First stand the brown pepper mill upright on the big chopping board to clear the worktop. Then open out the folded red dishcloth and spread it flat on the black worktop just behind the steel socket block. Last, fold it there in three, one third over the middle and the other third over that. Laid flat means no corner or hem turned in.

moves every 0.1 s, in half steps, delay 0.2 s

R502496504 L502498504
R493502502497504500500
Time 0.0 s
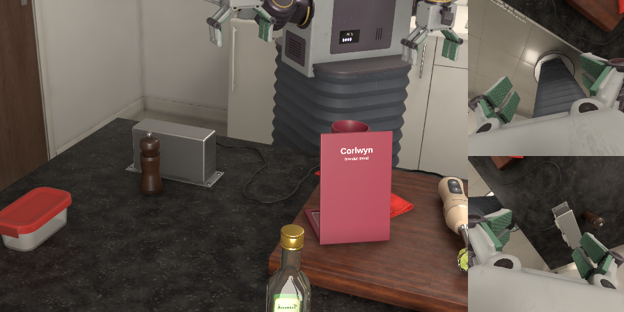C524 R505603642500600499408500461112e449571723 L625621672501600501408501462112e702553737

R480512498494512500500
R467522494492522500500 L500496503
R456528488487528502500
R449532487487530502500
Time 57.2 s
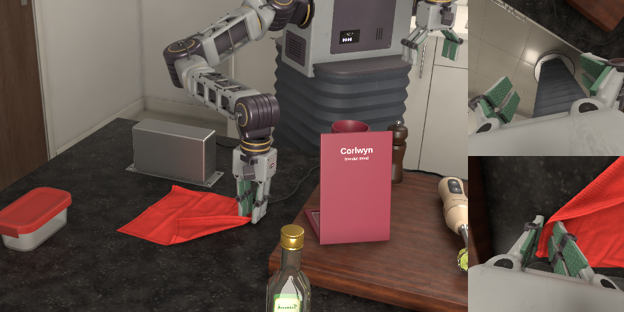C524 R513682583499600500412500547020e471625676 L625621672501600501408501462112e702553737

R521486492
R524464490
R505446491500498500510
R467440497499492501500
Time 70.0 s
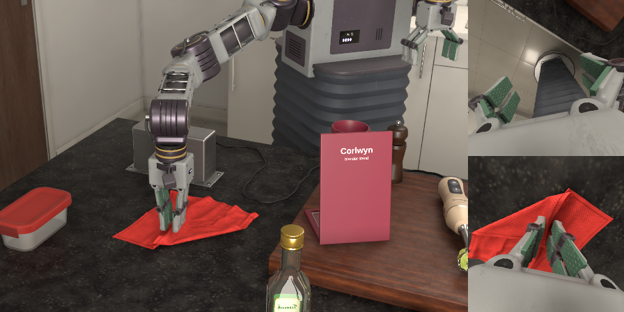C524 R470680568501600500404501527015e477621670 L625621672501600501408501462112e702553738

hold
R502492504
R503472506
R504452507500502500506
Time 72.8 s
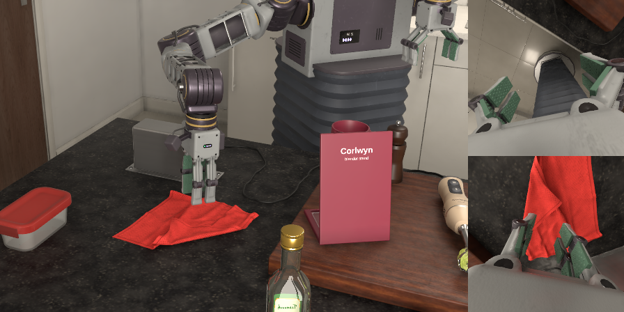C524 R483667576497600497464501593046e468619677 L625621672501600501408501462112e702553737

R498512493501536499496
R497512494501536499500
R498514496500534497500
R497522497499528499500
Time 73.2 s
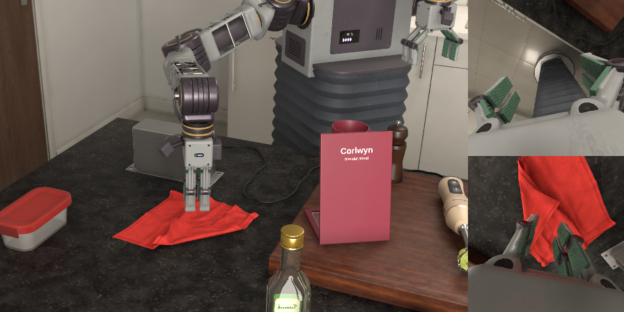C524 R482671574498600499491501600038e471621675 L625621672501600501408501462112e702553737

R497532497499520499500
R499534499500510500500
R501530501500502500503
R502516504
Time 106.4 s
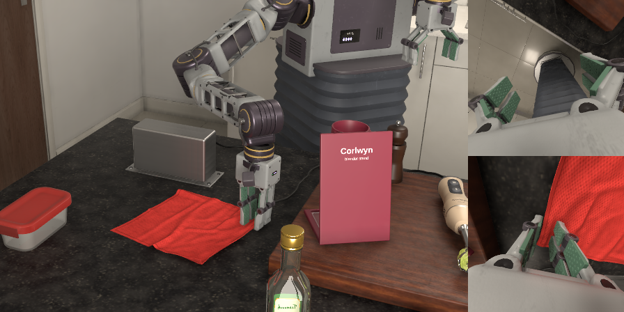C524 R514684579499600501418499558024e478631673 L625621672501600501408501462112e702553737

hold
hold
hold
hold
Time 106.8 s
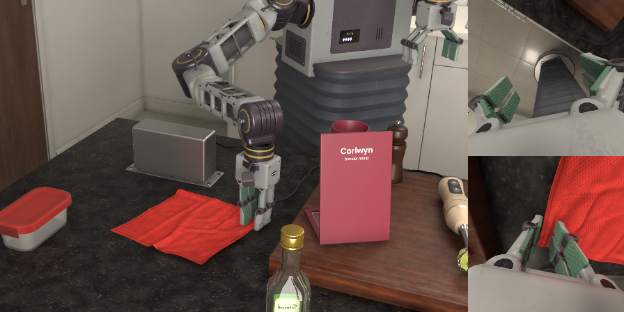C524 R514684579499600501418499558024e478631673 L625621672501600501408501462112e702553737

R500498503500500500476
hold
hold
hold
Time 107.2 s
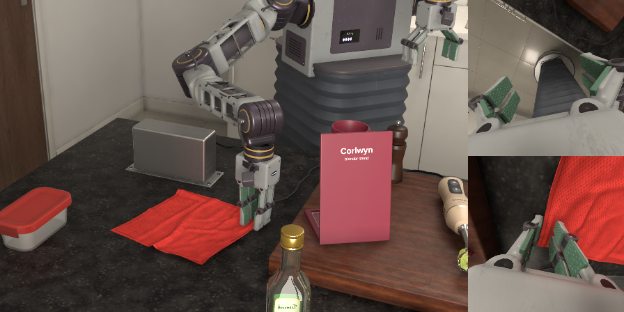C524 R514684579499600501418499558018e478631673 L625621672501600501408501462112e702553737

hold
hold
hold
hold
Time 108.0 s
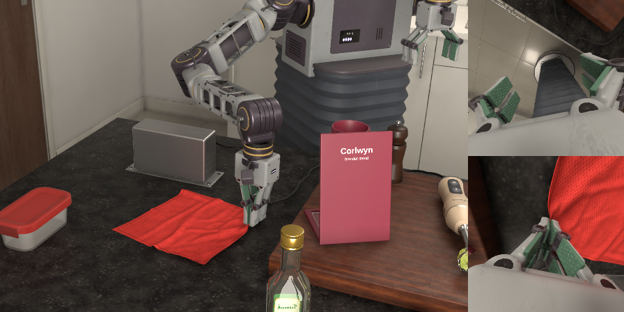C524 R514682579500600500418500558002e477630673 L625621672501600501408501462112e702553737

R458460538
R453474541501500499500
R450492541
R450512544
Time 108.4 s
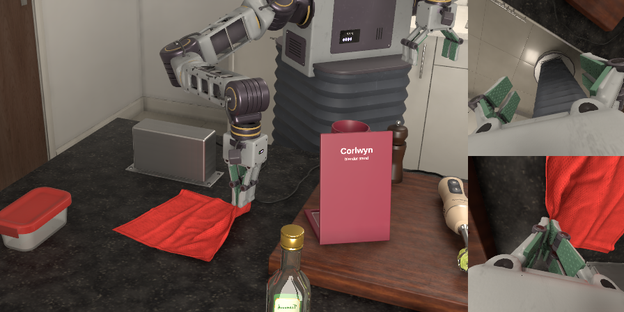C524 R506674586500600499418500558002e469626678 L625621672501600501408501462112e702553737

R456526541
R458532538
R467532529
R478524520
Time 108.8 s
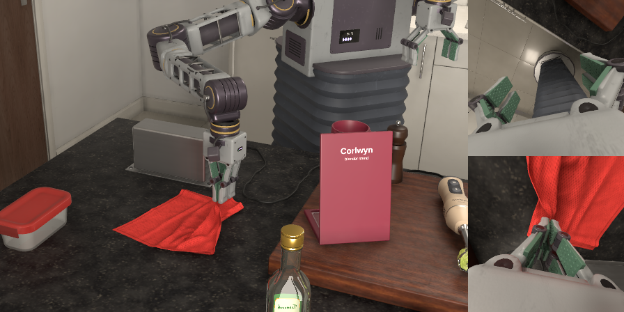C524 R495678594500600500418500558002e459619688 L625621672501600501408501462112e702553737

R490512513
hold
hold
hold
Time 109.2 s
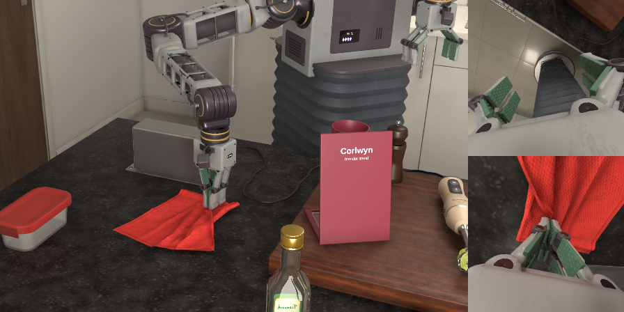C524 R491683597500600500418500558002e456614692 L625621672501600501408501462112e702553737

hold
R500498503
hold
R500498503
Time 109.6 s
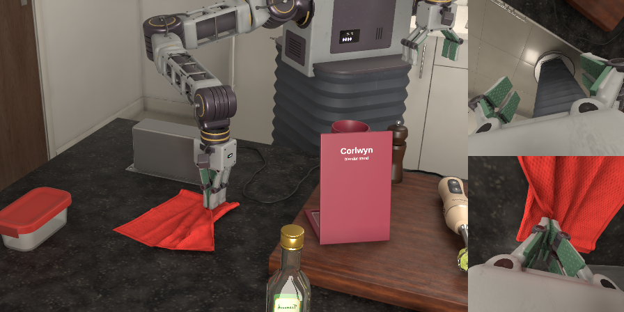C524 R491683597500600500418500558002e456614692 L625621672501600501408501462112e702553737

hold
hold
hold
R500496503500500500518
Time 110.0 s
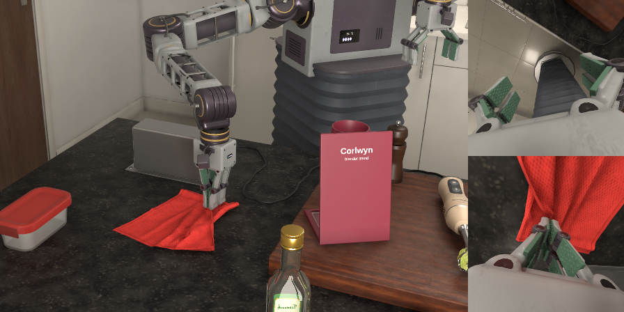C524 R491683597500600500418500558002e456614692 L625621672501600501408501462112e702553737

R499494504
R493494507
R488490513
R485468516
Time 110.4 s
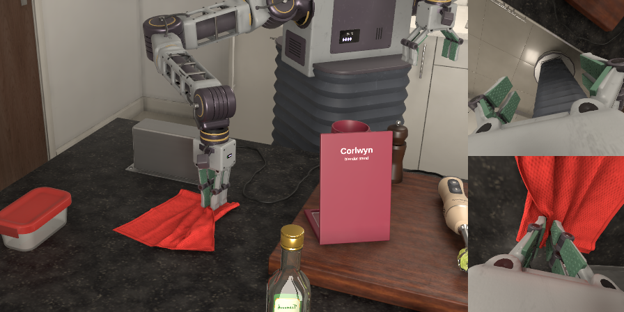C524 R491683597500600500418500558020e456614692 L625621672501600501408501462112e702553737

R486448509500498500508
R494442480499490501500
R503446448496482502512
R510458429497476500500
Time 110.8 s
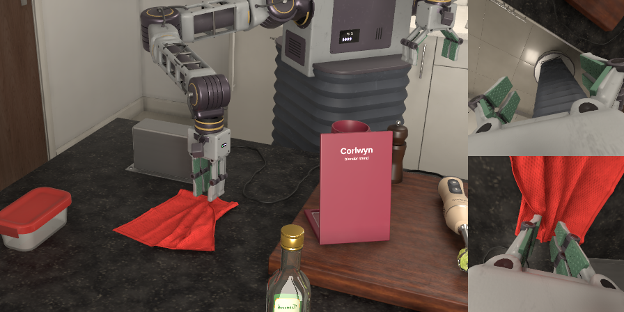C524 R488675598500600500417500556029e454609694 L625621672501600501408501462112e702553737

R511466419496472502513
R512468418496472504500
R512466420496472504508
R511470436494476503500
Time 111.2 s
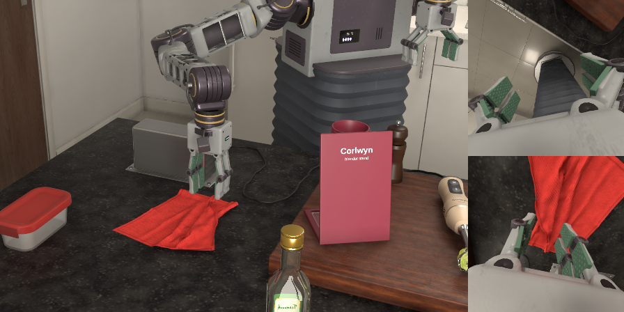C524 R489667582500600497408501540050e463620683 L625621672501600501408501462112e702553737

R507476455496482502500
R504486476497490503500
hold
hold
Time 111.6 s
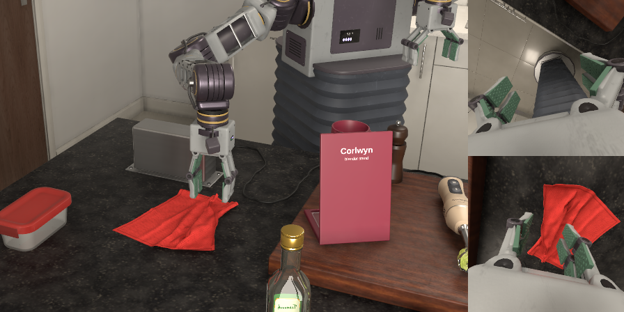C524 R491662569500600496403501525056e476623671 L625621672501600501408501462112e702553737

R502496504
R501498501499498499492
R501508490499492499500
R498520476500484500477
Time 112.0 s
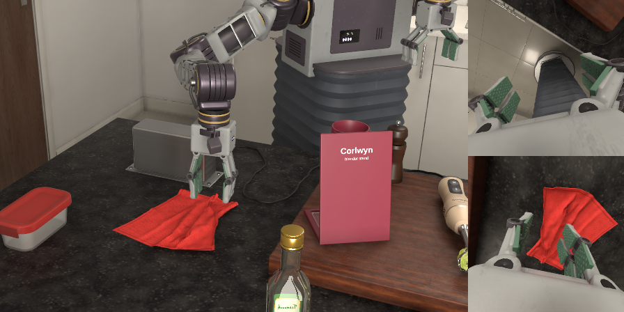C524 R491662568499600495403500524056e477622670 L625621672501600501408501462112e702553737

R496532463500474500500
R496538455499470501485
R496544460499474501500
R498550470499478501500
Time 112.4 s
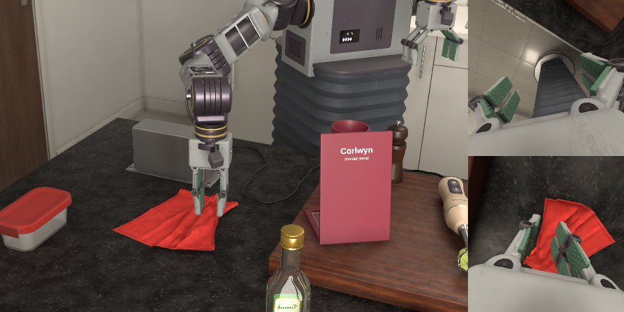C524 R490669562501600496400501510029e483623666 L625621672501600501408501462112e702553737

R500546486
R500536497497496500500
R499520504
hold
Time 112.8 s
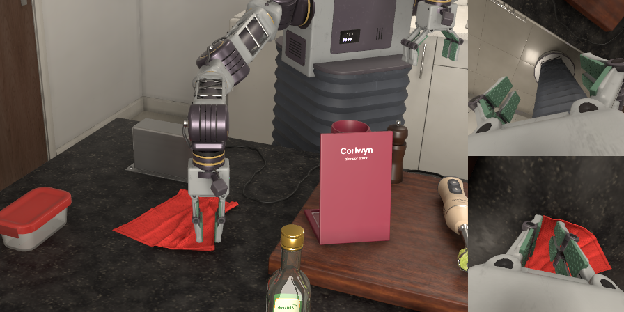C524 R489680555501600496400501497024e494622660 L625621672501600501408501462112e702553737

R503498506499500501500
hold
hold
R502498504
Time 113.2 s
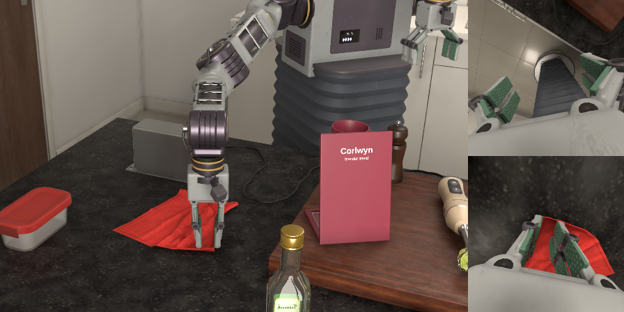C524 R489682556501600495400500496024e494623660 L625621672501600501408501462112e702553737

R502502504
R500506506
R502506507
R503506506
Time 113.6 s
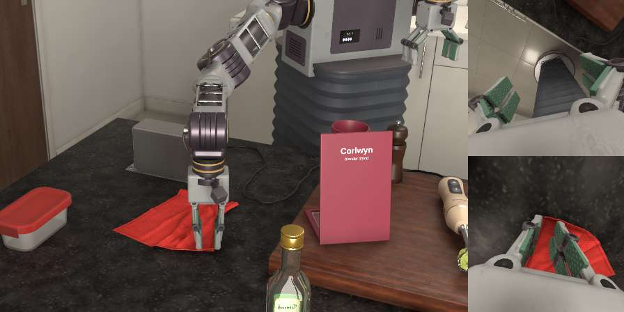C524 R489683555501600495400500497024e495623660 L625621672501600501408501462112e702553737

R502496507
hold
R500496503
hold
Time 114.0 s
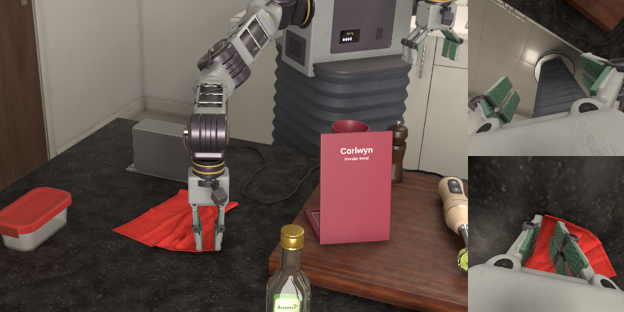C524 R489684556500600495400500496024e495623660 L625621672501600501408501462112e702553737

hold
hold
R502496507
hold
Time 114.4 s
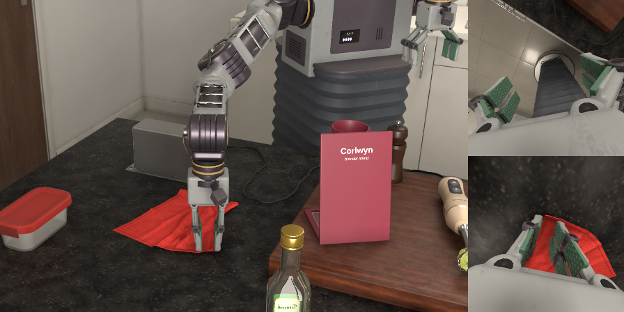C524 R489684555500600495400500496024e495623660 L625621672501600501408501462112e702553737

R503498506500500500490
R502498504500500500490
R502498504500500500490
R502498504500500500493
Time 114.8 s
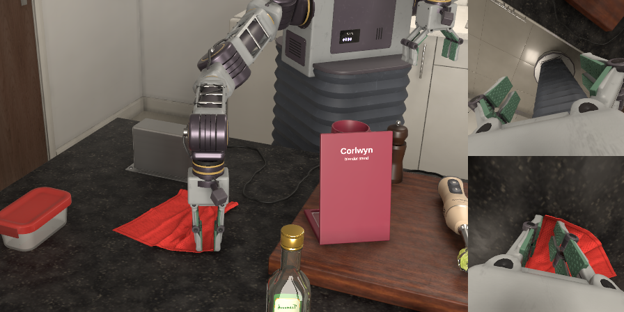C524 R489684556501600495400500496019e495623660 L625621672501600501408501462112e702553737

R502498507499500499493
R502496507
hold
R502498504
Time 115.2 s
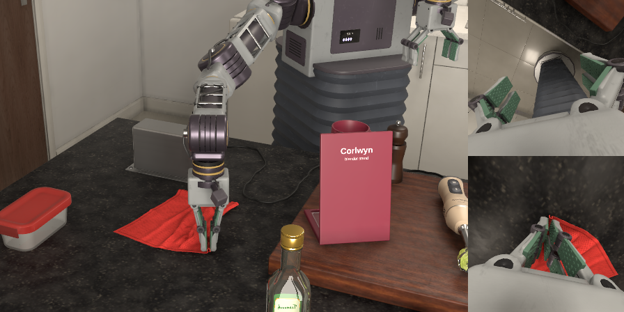C524 R489684556501600495400501496006e495623660 L625621672501600501408501462112e702553737

R502498504499500501490
hold
R502498504500500500500
hold
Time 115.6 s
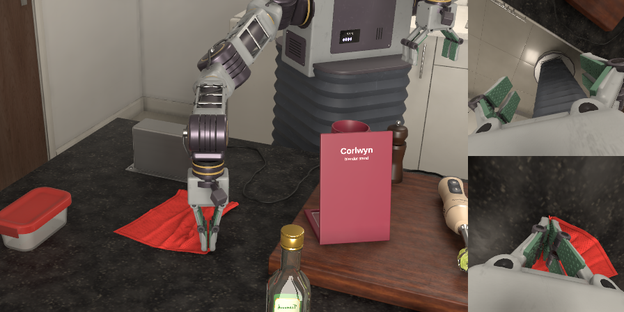C524 R489684555501600495400500496002e495624660 L625621672501600501408501462112e702553737

hold
hold
R497482509501504501500
R492466509501506501500
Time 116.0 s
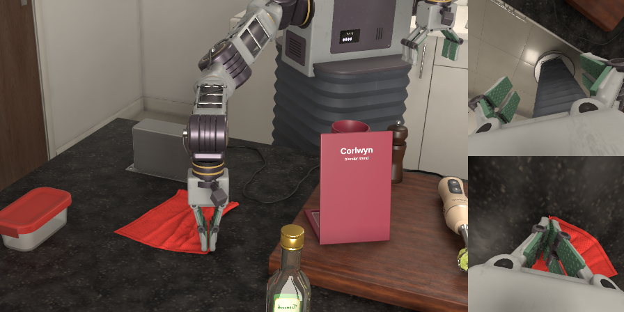C524 R489684555501600495400501496002e496623659 L625621672501600501408501462112e702553737

R482450510500512503500
R475446515500518503500
R465450516500526500500
R459464514499532499500
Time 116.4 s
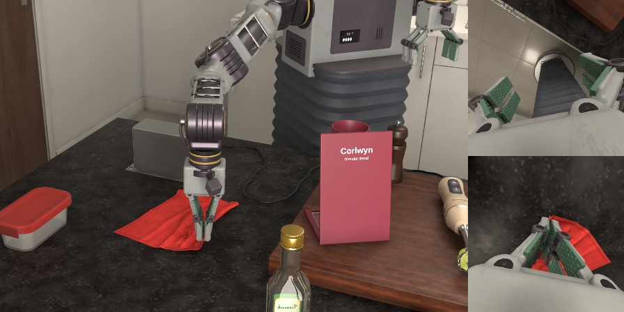C524 R486677556499600496400499504002e494622660 L625621672501600501408501462112e702553737

R455478512497534500500
R455492512496534499500
R454506514496534499500
R455518515494534500500
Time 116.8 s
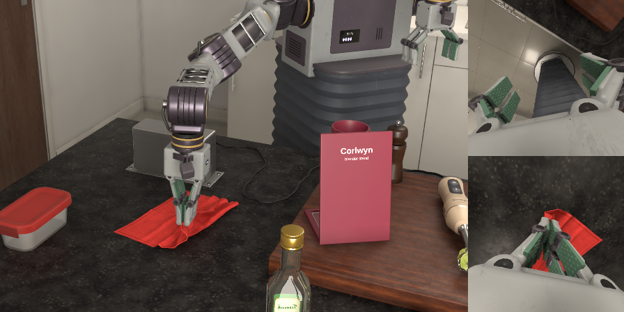C524 R477671558498600495404500527002e489619662 L625621672501600501408501462112e702553737

R459528514494532500500
R461530512494528500500
R469530512496522502500
R479526510497518500500
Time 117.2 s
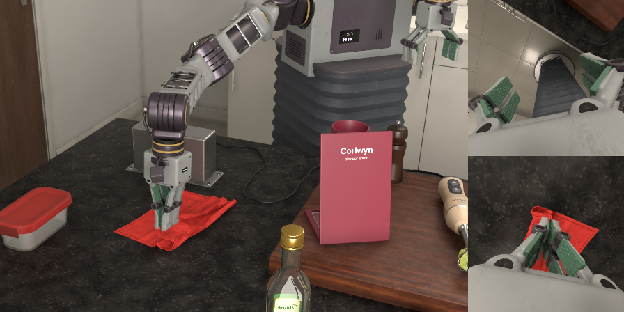C524 R466677560497600492414502550002e485621665 L625621672501600501408501462112e702553737

R490512507
R499500504
R503496506499500501500
hold
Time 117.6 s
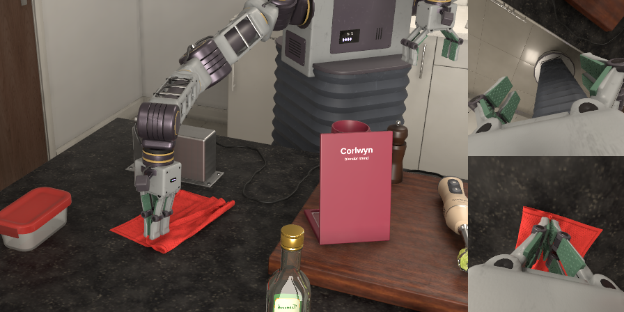C524 R462682561496599491419503559002e484623666 L625621672501600501408501462112e702553737

hold
hold
hold
hold
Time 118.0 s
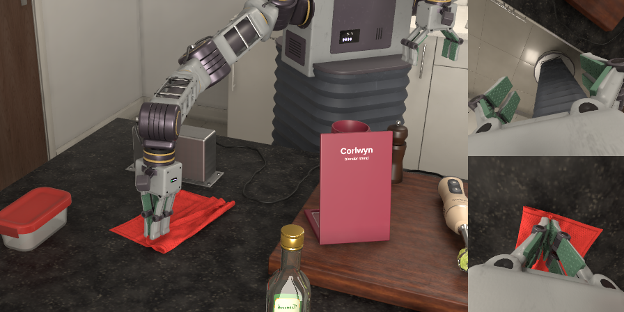C524 R462682561496599490419502559002e483623666 L625621672501600501408501462112e702553737

R503494506
hold
hold
hold
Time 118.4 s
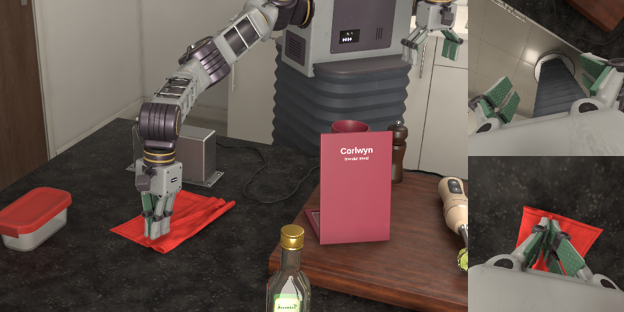C524 R462682561496599490419502559002e483623666 L625621672501600501408501462112e702553737

R503496506500500500517
hold
hold
hold
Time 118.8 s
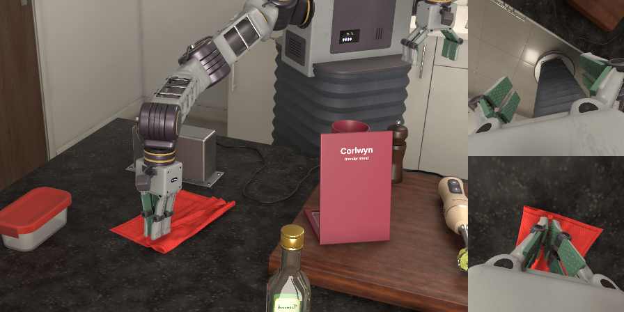C524 R462682561496599490419502559011e483623666 L625621672501600501408501462112e702553737

R497496509
R490496513
R485484519
R484464520
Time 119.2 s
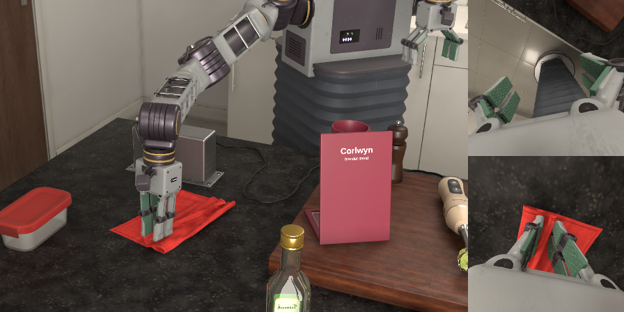C524 R462682561496599490419502559020e483624667 L625621672501600501408501462112e702553737

R495452526500500500507
R521452536501500499500
R541456544503500500515e461496532
R554468551504500498500
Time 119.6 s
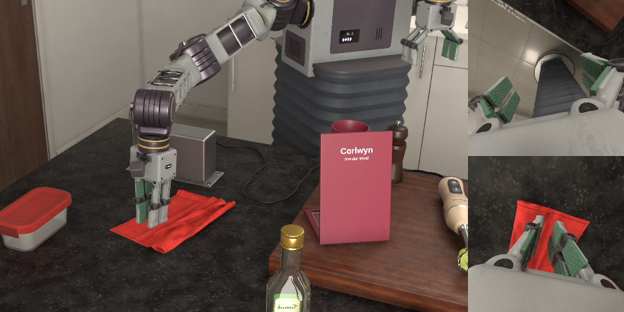C524 R460675565496599490419502559024e477623671 L625621672501600501408501462112e702553737

R561476558506500497509
R565480562506500497500
R567480563506500497509
R571480568506500497500
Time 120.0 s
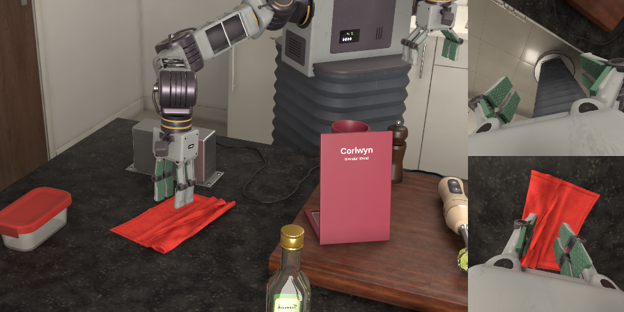C524 R472668576496600492419501559043e466622680 L625621672501600501408501462112e702553737

R568480565506502497505
R558482555
R543486541504500498500
R525490526
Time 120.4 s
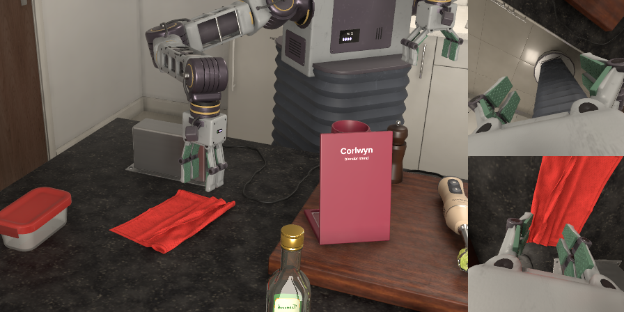C524 R486664590497600495419500559056e459617688 L625621672501600501408501462112e702553737

hold
hold
hold
hold
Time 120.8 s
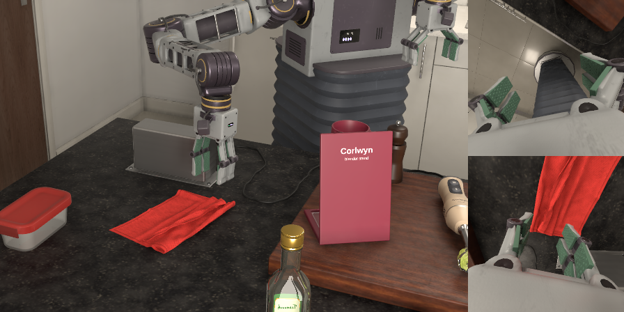C524 R490663594497600497419499559056e457615690 L625621672501600501408501462112e702553737

hold
hold
R501496501
hold
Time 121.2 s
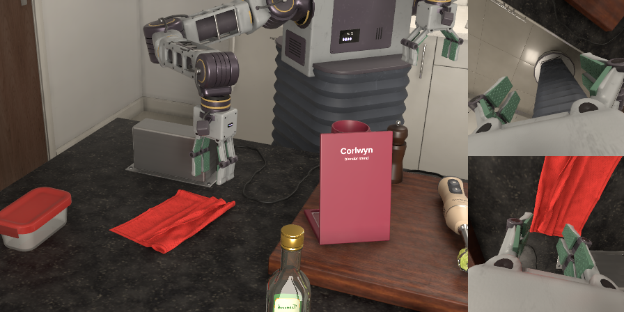C524 R490663594497600497419500559056e457615690 L625621672501600501408501462112e702553737

R500496503
hold
hold
R486508489504504504500
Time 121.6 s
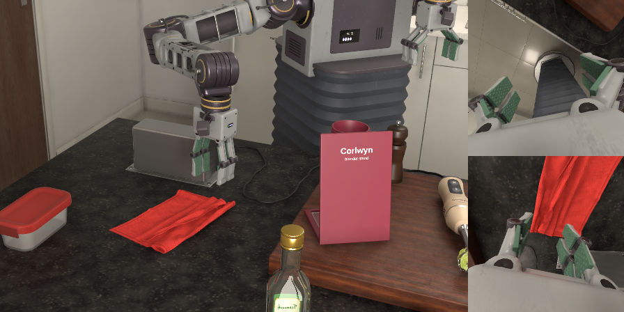C524 R490663593497600497419500559056e457615690 L625621672501600501408501462112e702553737

R471522472509506508500
R464534463514508511500
R458538457516510515500
R461540460513510515500
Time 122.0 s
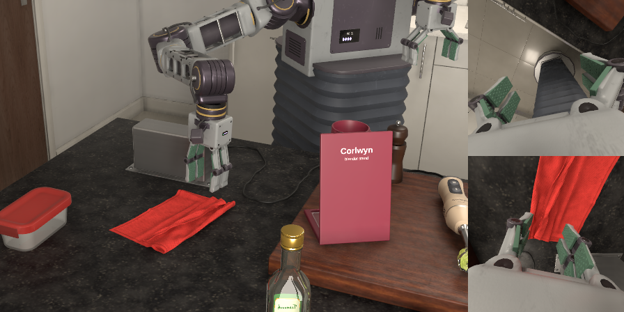C524 R486667589494600502421494561056e461620686 L625621672501600501408501462112e702553737

R467544468510508512500
R476542482507506510500
R486534498
R489520512
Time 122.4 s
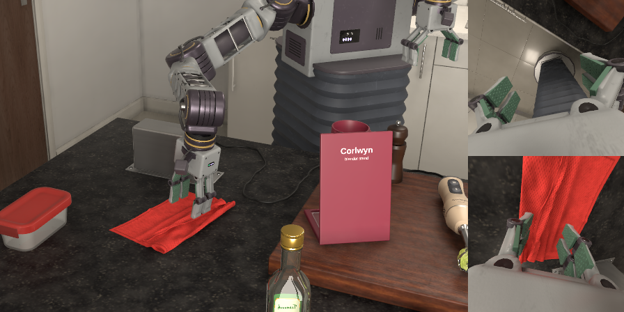C524 R478677581486598514427480565056e474627674 L625621672501600501408501462112e702553737

R485508519
R482498519
R482494522
R482494522
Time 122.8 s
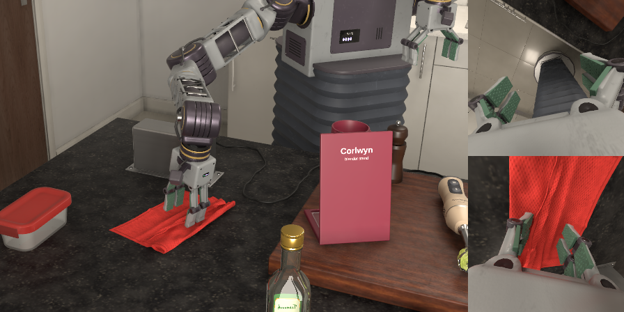C524 R475682582484598514428479566056e474628675 L625621672501600501408501462112e702553737

R479492522e483488512
R482494522
R486492517
R492494512
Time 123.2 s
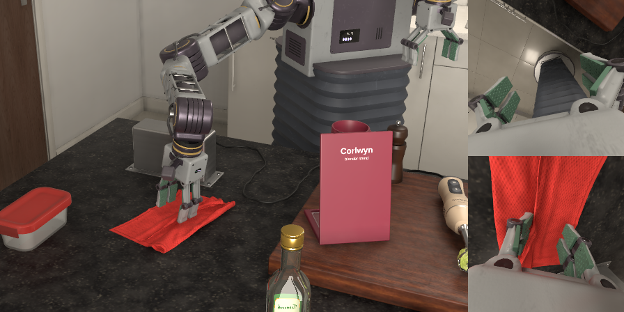C524 R470681586484598514428479566056e469626679 L625621672501600501408501462112e702553737

hold
R502496504
hold
hold
